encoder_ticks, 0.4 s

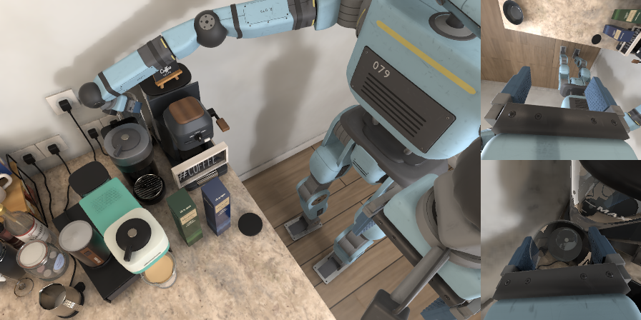R joints 81 27 -118 25 -88 100 141, 714 -580 239, -51 -35 -79, -57 82 1, 86. L joints 131 43 -104 87 -61 106 -135, 580 298 729, 0 0 -100, 0 -100 0, 94. Torso joints 566. Camera 787 286 1076, -30 -46 -84, -86 52 2
2972,2360,710,2327,1051,3186,3656,86,3540,2533,869,3035,1357,3258,510,94,566

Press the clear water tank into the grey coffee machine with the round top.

2955,2343,711,2286,1051,3181,3636,71,3538,2530,868,3032,1357,3258,509,94,566
